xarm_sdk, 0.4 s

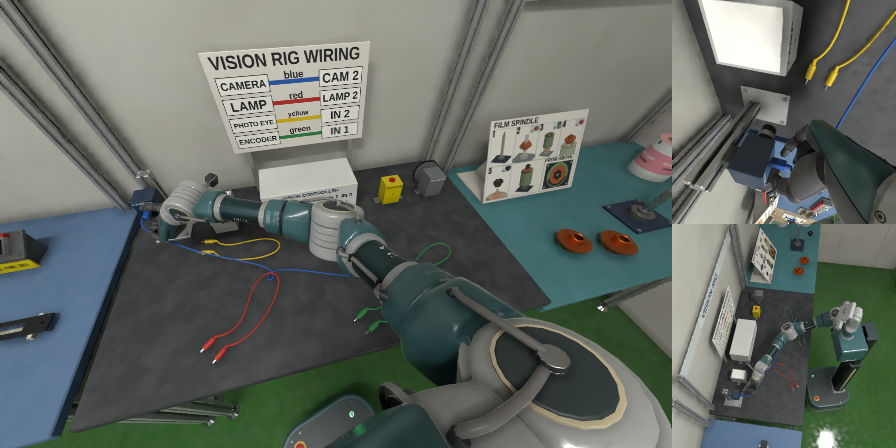R 731 197 142, 70 71 -3, -6 1 -100, 16, tips 15 25 124, 15 69 125, 7 43 72, -10 41 64, -21 40 58. Base. Camera 123 -36 620, 57 -30 -77, -47 -88 0
arm.set_servo_cartesian([731.2, 196.8, 142.0, -92.0, 3.1, -44.8])
arm.set_gripper_position(140)
arm.move_thumb(14.8, 25.1, 124.0)
arm.move_index(15.1, 68.9, 125.1)
arm.move_middle(6.7, 43.1, 71.6)
arm.move_ring(-9.9, 40.5, 63.9)
arm.move_little(-21.4, 39.8, 57.8)
base.move(0.0, 0.0, 0.0)

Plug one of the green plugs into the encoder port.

arm.set_servo_cartesian([701.3, 143.3, 162.1, -92.0, 3.1, -44.8])
arm.set_gripper_position(135)
arm.move_thumb(14.9, 25.9, 124.1)
arm.move_index(15.1, 68.3, 125.1)
arm.move_middle(5.7, 43.9, 74.8)
arm.move_ring(-9.9, 40.5, 65.4)
arm.move_little(-21.5, 38.8, 59.5)
base.move(0.1, 0.0, 0.0)
